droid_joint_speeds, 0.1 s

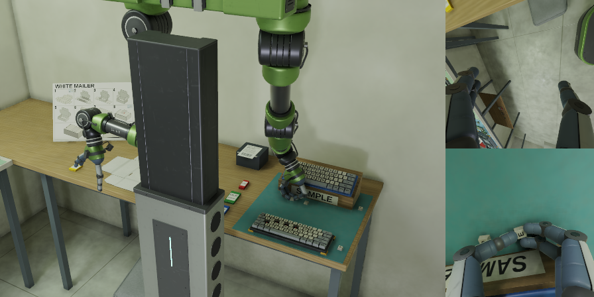R joints -18 25 30 -35 -79 -48, 502 -145 805, 0 0 -100, 15 99 0, 5, tips 0 -12 129, 12 14 131, -12 7 130. L joints 92 -14 112 -13 -115 -18, 46 524 976, -4 36 -93, -27 -90 -33, 126, tips 0 75 145, 12 -74 147, -12 -74 147. Torso joints 833. Base. Camera -1126 -686 1933, 78 42 -47, 47 -88 0

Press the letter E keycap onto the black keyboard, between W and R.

[0.00, 0.00, 0.00, 0.00, 0.00, 0.00, 1.00, 0.000, 0.000, 0.000, 0.000, 0.000, 0.000, 0.000, 0.000, 0.000, 0.00, 0.00, 0.00, 0.00, 0.00, 0.00, 0.00, 0.000, 0.000, 0.000, 0.000, 0.000, 0.000, 0.000, 0.000, 0.000, 0.000, 0.000, 0.000, 0.00]
